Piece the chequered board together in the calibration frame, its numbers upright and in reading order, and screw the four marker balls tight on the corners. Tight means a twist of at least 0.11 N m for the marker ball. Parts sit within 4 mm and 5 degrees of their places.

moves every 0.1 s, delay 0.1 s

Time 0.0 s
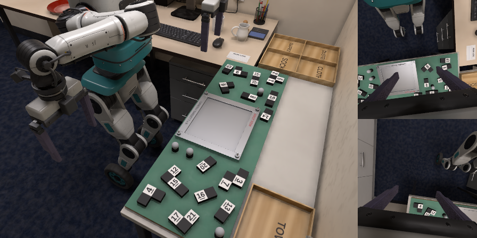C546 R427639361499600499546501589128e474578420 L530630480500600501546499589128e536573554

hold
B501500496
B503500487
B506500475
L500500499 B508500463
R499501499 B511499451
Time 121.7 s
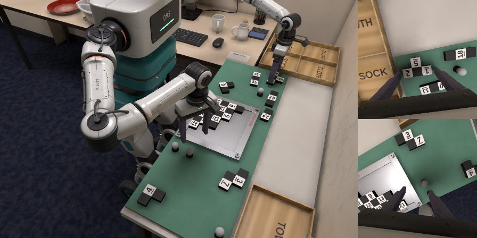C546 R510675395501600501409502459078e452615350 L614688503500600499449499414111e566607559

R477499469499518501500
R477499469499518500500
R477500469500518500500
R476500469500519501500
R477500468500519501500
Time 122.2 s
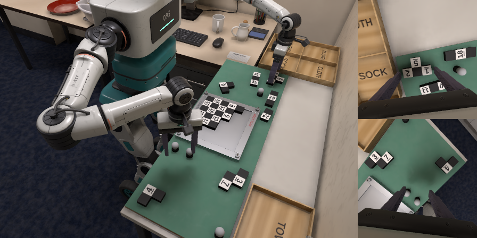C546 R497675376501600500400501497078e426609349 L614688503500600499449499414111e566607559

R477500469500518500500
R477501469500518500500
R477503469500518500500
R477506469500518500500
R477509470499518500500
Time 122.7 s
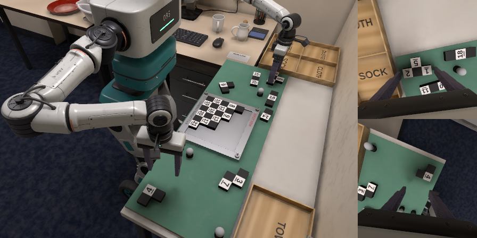C546 R484676358501600500405501532078e409602354 L614688503500600499449499414111e566607559

R481514475499516500500
R489521484500509500500
R495523493500504501500
R498519498
R500512500
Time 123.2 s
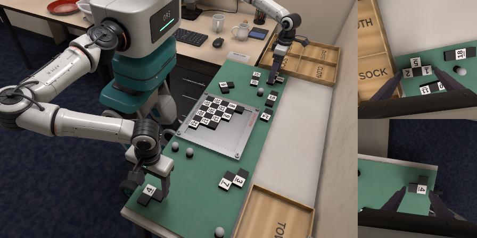C546 R479686351501600500412501547078e405601355 L614688503500600499449499414111e566607559

R500505501
hold
hold
L500501500
L500503501
L500505501
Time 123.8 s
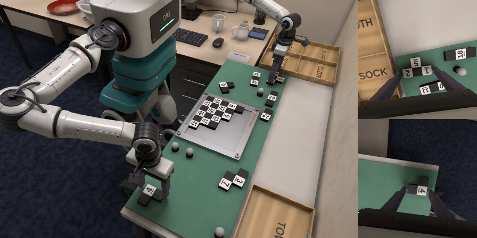C546 R479687351501600500412501547078e406601355 L614688503500600499449499414111e566607559

L500506501
L500506500
L500505500
hold
L500501500
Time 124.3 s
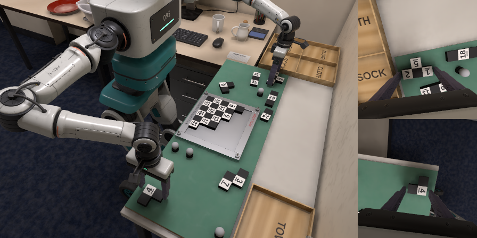C546 R479687351501600500412501547078e406601355 L614691503500600499449499414111e566608559

hold
hold
L500500500500500500483
hold
hold
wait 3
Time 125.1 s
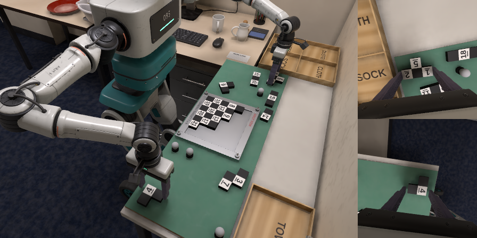C546 R479687351501600500412501547078e406601355 L614691503500600499449499414100e566608559

hold
L500500500500500500494
hold
L499494500
L499485499
L498478496500504500500
L496474493500508500500
L496482495500507501500
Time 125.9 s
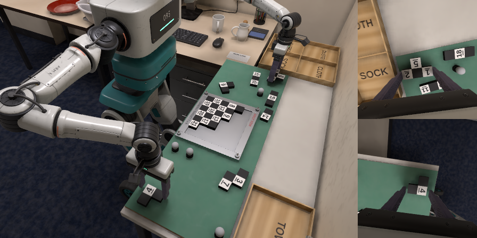C546 R479687351501600500412501547078e406601355 L613684502500600499445500416100e566605560

L498493498
hold
hold
L496496494500508499500
L492492488500516499500
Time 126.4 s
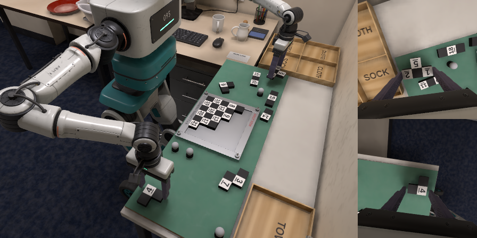C546 R479687351501600500412501547078e406601355 L612681501499600499440499420100e566604559

L490492486500518500500
L490494486500518501500
L490495486500518500500
L490496486500518500500
L490497485500518500500e503495492
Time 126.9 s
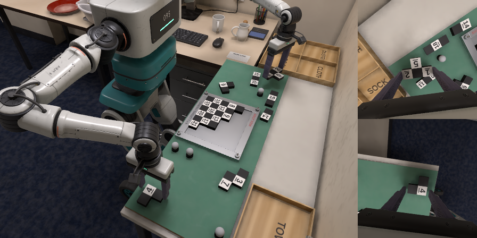C546 R479687351501600500412501547078e406601355 L607677493500600500416500445100e568603556

L491498485500517501500
L491498486500518501500
L490499486499518500500
L490500486499518500500
L490499485500518500500
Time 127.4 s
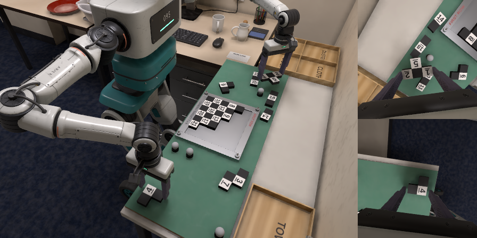C546 R479687351501600500412501547078e405601355 L602676486499600499404499474100e569602552

L490499485500518500500
L491500486500518500500
L490500486500518500500
L490500486500517500500
L491500486500517500500
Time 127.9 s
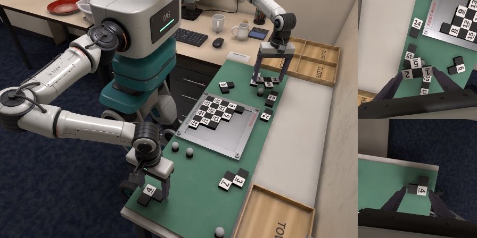C546 R479687351501600500412501547078e405601355 L596676477499600500401499512100e570602546

L491500486500518500500
L490500486500518500500
L490500486500518500500
L490500486499518500500
L490500486499518500500
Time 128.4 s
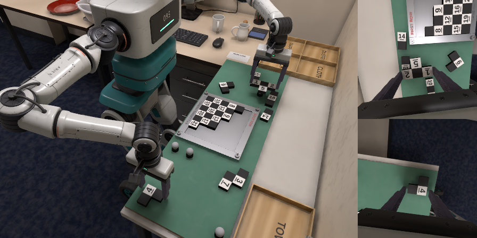C546 R479687351501600500412501547078e405601355 L591676469499600500411499545100e571603540

L490500486500518500500
L490500486500518500500
L490500486500518500500
L490500486500518500500
L490500486500517500500
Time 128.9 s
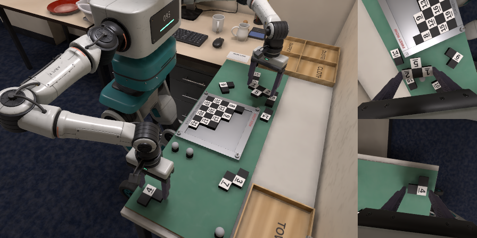C546 R479687351501600500412501547078e405601355 L585676461499600500432499573100e571603534

L490500486500517500500
L490500486500518500500
L491500486500518500500
L491499486500518500500e500496486
L491499486500518500500
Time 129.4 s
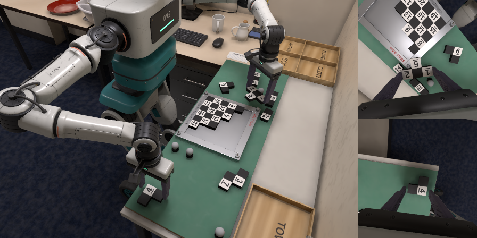C546 R479687351501600500412501547078e405602355 L580676453499600501461499592100e571602526

L491500486500518500500
L490500486500518500500
L490501486500518500500
L490501485499518500500
L490501485499517500500
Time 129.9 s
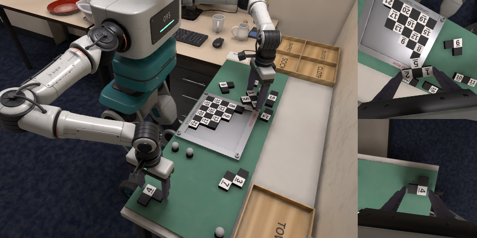C546 R479687351501600500412501547078e405602355 L574676445500600501495499600100e570603519

L491501486500517500500
L491501486500518500500
L491502486500518500500
L491503486500518500500
L491505486500517500500
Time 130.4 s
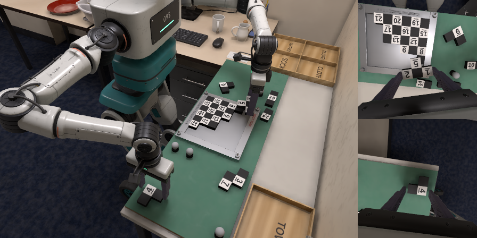C546 R479687351501600500412501547078e405602355 L570677438500600501526499597100e569603513

L493510490500513500500
L496515494500508500500
L498515497499504500500
L499512499
hold
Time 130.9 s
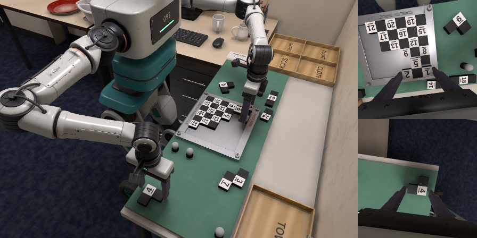C546 R479687351501600500412501547078e405602355 L567683433500600501546499589100e567606508

hold
L500500500
L500500500
hold
L500501500
L500502500501501500500
L500503500
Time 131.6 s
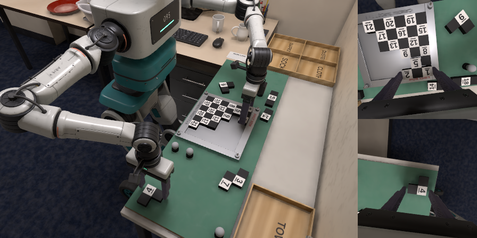C546 R479687351501600500412501547078e405602355 L566685433500600500546500589100e567608508

L500504500
L499504500
L499504500
L500504500
L500504500
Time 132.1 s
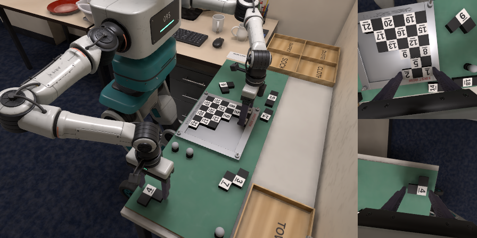C546 R479687351501600500412501547078e405602355 L566687433500600501547499588100e567609507

L501504501
L501503501
hold
L501501501
hold
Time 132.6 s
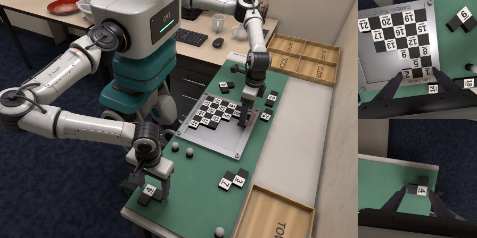C546 R479687351501600500412501547078e405602355 L567689433500600501547499588100e567609507

hold
hold
L500500500500500500514
L500500500500500500507
hold
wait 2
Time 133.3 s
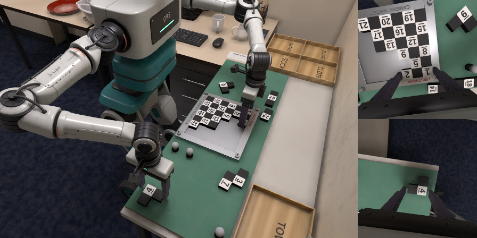C546 R479687351501600500412501547078e405602355 L567689433500600501547499588107e567609508

hold
L500496500
L500487500
L505478501
L514472503500502500500
L516477503
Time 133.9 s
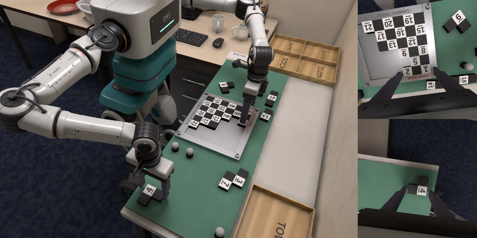C546 R479687351501600500412501547078e405602355 L569680434500600501548499588107e567605509

L508489501500501500500
hold
hold
hold
L518500504500502500470
L535500508500504500500
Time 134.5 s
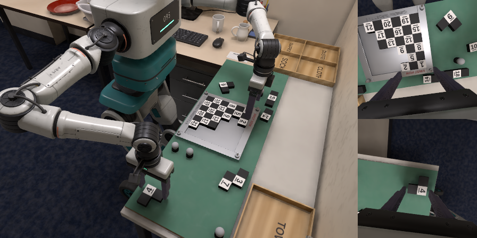C546 R479687351501600500412501547078e405602355 L572678434500600501549499587107e568604510

L541502510500505500500
L537506509500505500500
L525515505
L512523501500501499500
L504521500
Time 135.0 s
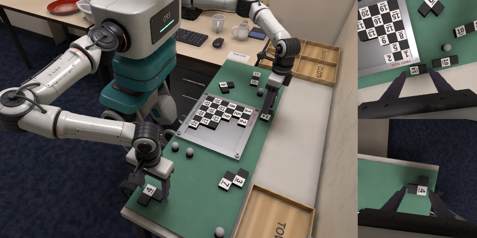C546 R479687351501600500412501547078e405602355 L590682439499600501555500583077e567607510

L501514500
L501507500
hold
hold
hold
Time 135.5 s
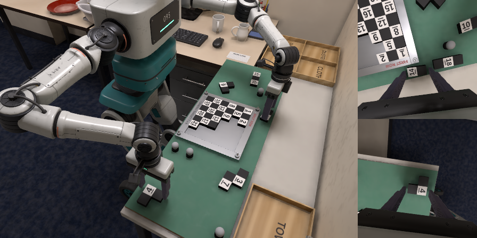C546 R479687351501600500412501547078e405602355 L591688439500600501555499583077e567609509

L499501499
L499503499
L499505500
L499506500
L499506500
L500504500
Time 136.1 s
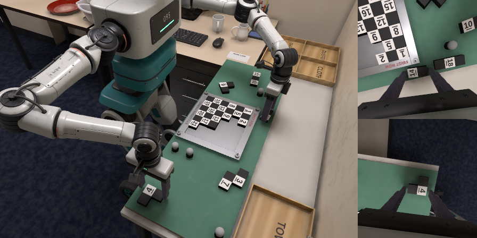C546 R479687351501600500412501547078e405602355 L590690438500600501555499583077e567610509

L500503500
hold
L500500500
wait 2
L500500500500501500484
hold
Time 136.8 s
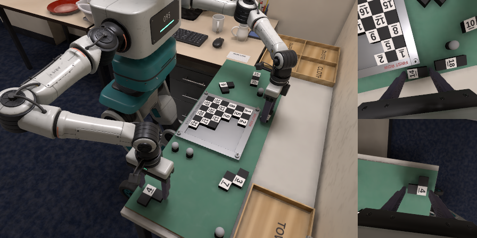C546 R479687351501600500412501547078e405602355 L590691438500600501555499583077e567611509

hold
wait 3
L500500500500500500495
hold
L500496500
L500489500
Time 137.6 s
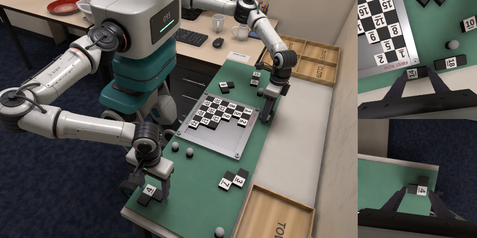C546 R479687351501600500412501547078e405602355 L590691438500600501556499583066e567611509

L497481499500497500500
L491474498500493500500
L484475496500489500500
L480483493500485500500
L477491492500483500500
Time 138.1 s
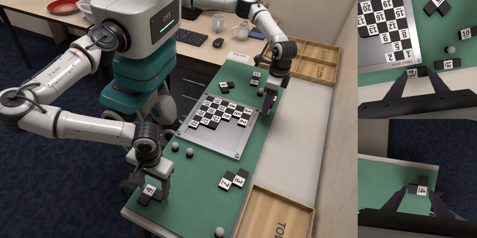C546 R479687351501600500412501547078e405602355 L585680437501600501545499589066e568605510

L475494492500482501500
L475497492500482501500
L475499492500482500500
L475500492500483500500
L476500492500483501500
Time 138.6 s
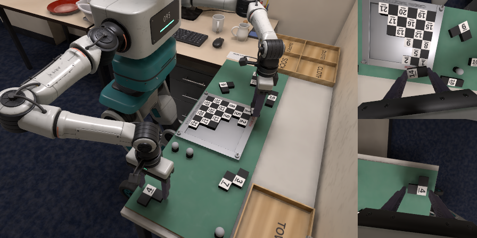C546 R479687351501600500412501547078e405602355 L572677432500600501512499599066e567604507

L476500492500482501500
L474500492500482500500
L475500492500482500500
L475500491500482500500
L475500491500482500500
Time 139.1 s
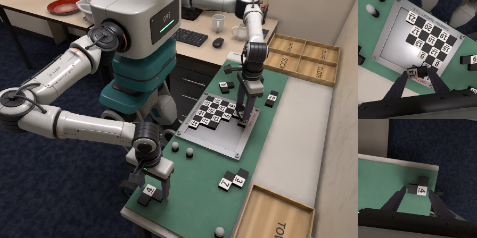C546 R479687351501600500412501547078e405602355 L560677428500600501481499598066e565604503

L475500492500482500500
L476500492499482501500
L475500492499483501500
L476500492500482500500
L475500492500482500500
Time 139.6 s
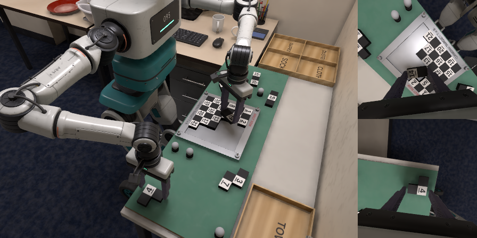C546 R479687351501600500412501547078e405602355 L546677423499600500449500586066e562604497

L476501492500482500500
L476501492500482500500
L476502492500483500500
L475503492500483501500
L478506493500484501500
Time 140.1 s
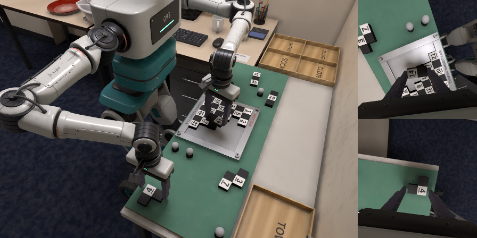C546 R479687351501600500412501547078e405602355 L531678418500600500421499561066e557605488

L484511494500488500500
L490513496500492500500
L495512498
L499509500
hold
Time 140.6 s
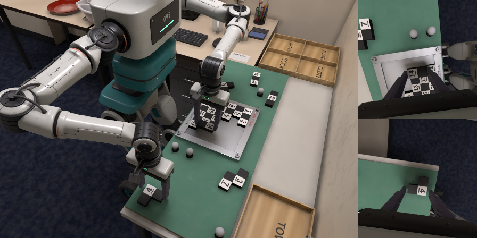C546 R479687351501600500412501547078e405602355 L525684416499600501412499547066e554609485

L500501500
L500500500
hold
L500501500
L500502500
L500503500500499499500
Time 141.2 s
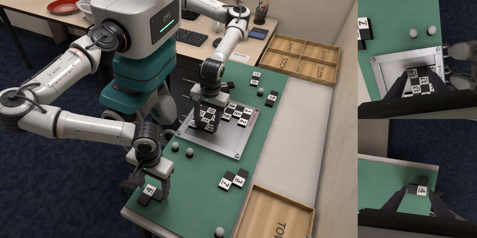C546 R479687351501600500412501547078e405602355 L525685416499600500412499547066e554609485

L500503500
L500503500500500500500
L500504501
L500504501
L500502502
